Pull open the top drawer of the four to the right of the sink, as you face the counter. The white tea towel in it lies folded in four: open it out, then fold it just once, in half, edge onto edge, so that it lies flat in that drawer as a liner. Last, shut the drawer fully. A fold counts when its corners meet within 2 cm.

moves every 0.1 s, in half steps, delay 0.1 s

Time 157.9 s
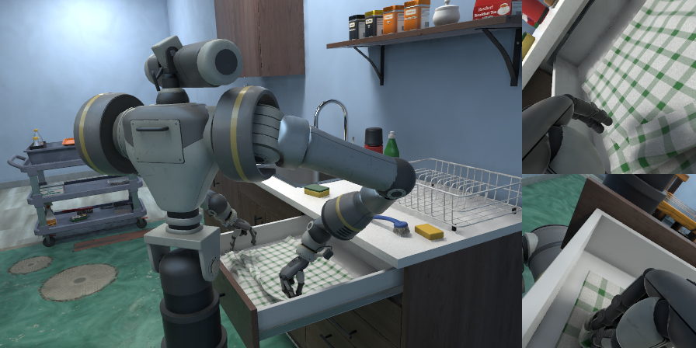C514 R513656495504598483403500477000t512530605i520539604m505538605r492536547l482535543e572563466 L472652579491599514413499451073t513503604i520418606m505418605r492466556l482467550e391564559

L471530517513494499500t500483501i499507501m500508500r500500498l501500499
L477530516510496500500t500499500i500501500m500502500r499500500l501500500
L487528508506498499500t500493500i500504500m500504500r499500500
L496524502t500506499i500499499m500498500r500500501l500500501
L499520502
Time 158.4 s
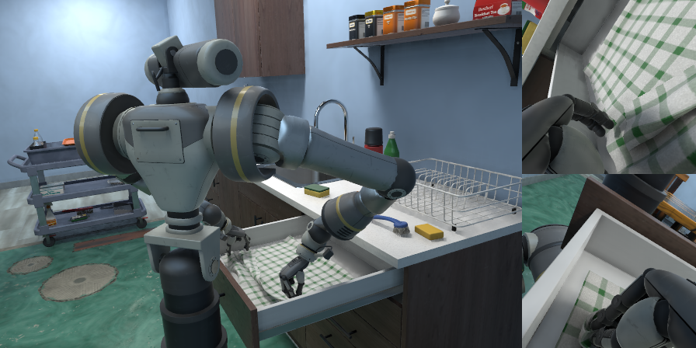C514 R513656495504598483403500477000t512530605i520539604m505538605r492536547l482535543e572563466 L468660582491597521415503448059t513494605i520423606m505423606r491466555l482467550e388571556

L500518500
L500512500t500503500
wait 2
Lt501501500
Lt501503500i500498500m500498500
L497504498t502507500i500494501m500495500
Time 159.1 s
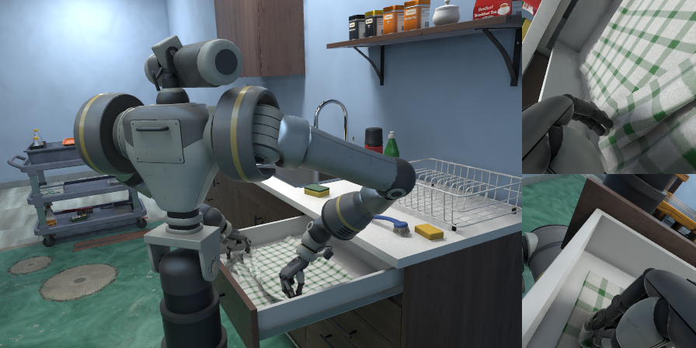C514 R513656495504598483403500477000t512530605i520539604m505538605r492536547l482535543e572563466 L468662582491597521415503448066t512500605i520422605m505421606r492466556l482467550e389572555

L495504497t502511498i500490499m500492499
L493504495t502512497i500490498m500491500
L493504495t502510496i501493497m500494500
L492502497t502507497i501495498
L494502498i500499500
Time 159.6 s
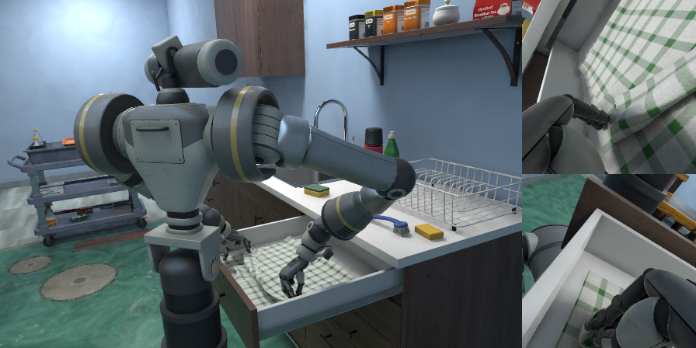C514 R513656495504598483403500477000t512530605i520539604m505538605r492536547l482535543e572563466 L467662581491597521415503448081t513513602i520411604m505411605r492466556l482467550e387572555

L497500498
L497500498499498502500t500499501
L495500497t500496502
L497500498t499496502i500501500
Lt499496501
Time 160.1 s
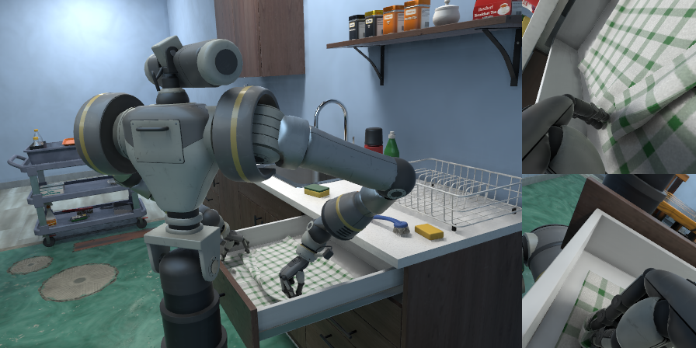C514 R513656495504598483403500477000t512530605i520539604m505538605r492536547l482535543e572563466 L465662580490597520415502447081t514513602i520410604m505410605r492466556l482467550e387572554

hold
Lt499497501
Lt500497501
Lt500496501
hold
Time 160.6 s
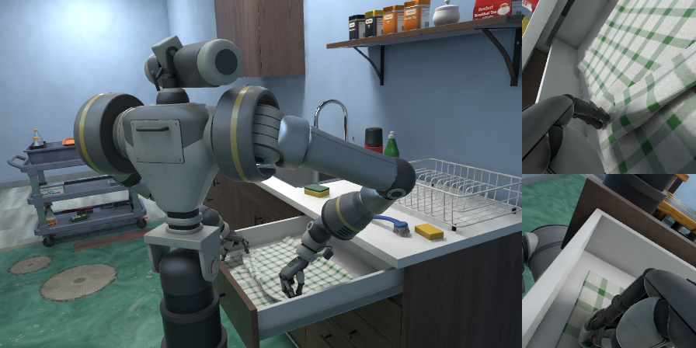C514 R513656495504598483403500477000t512530605i520539604m505538605r492536547l482535543e572563466 L465662580490597520415502447081t512511603i520411604m505410605r492466556l482467550e387572555

L500502500t501496501
hold
hold
hold
Lt502497501
Lt502497500
hold
Lt503498500
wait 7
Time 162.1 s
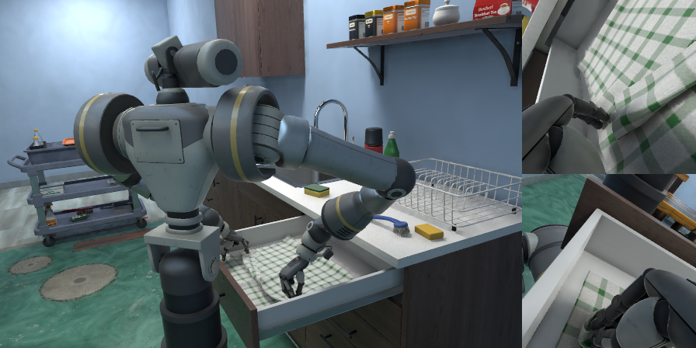C514 R513656495504598483403500477000t512530605i520539604m505538605r492536547l482535543e572563466 L465662580490597520415502447081t513507603i520411604m505410605r492466556l482467550e387572555

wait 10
Lt503499500
hold
hold
hold
hold
hold
Lt502500500
hold
Lt501499500
hold
hold
hold
Lt501500500
hold
hold
hold
hold
hold
hold
hold
L500490500t500489503i500508502m500503500
L499476497t499487502i500512501m500507500
L503462492497500498500t499485501i500513501m500510500e491472513
L507454483492500497500t499490500i500511500m500511500
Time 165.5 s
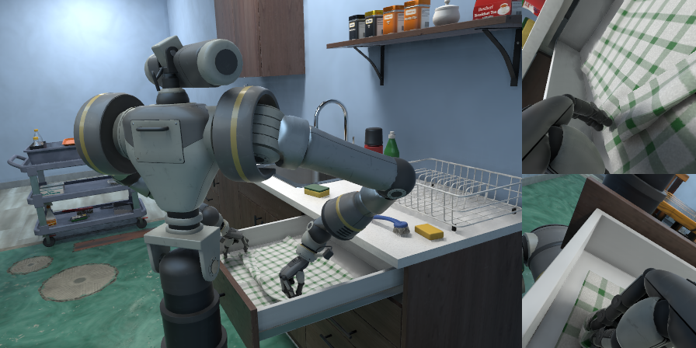C514 R513656495504598483403500477000t512530605i520539604m505538605r492536547l482535543e572563466 L465657579491598519415502447062t513495605i520423605m505417605r492466556l482467550e385569556

L518460464491500499500t500492500i500510500m500511500
L527474443491500499500t500499500i500505500m500510500
L534486429492500497500i500505500m500510500
L537496421495500497500t500498500m500505500
L537500418495500497500t500500499i500501500m500501500e526526494
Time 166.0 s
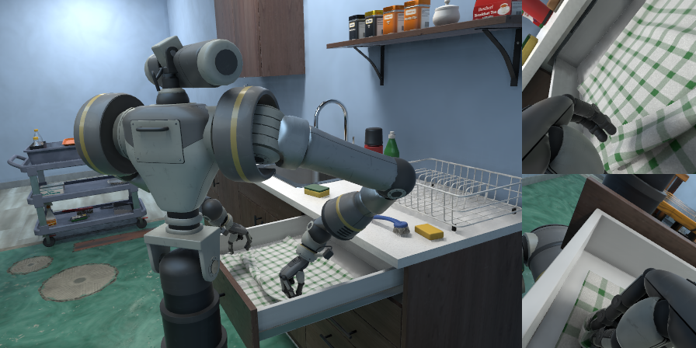C514 R513656495504598483403500477000t512530605i520539604m505538605r492536547l482535543e572563466 L473651563493599512415500447044t513489605i520433605m505433605r492466556l482467550e387570556

L537500418494500498500t501486498i500507499m500506498r500500499l500500499
L536500420494500498500t500499500i500501500m500502500r500501500l501500500
L537500418494500498500t500495500i500503500m500503500l501500500
L536502420494500498500t499505501i500498501m500498501l500500501
L534502426495500497500i500498500m500499500e537530484
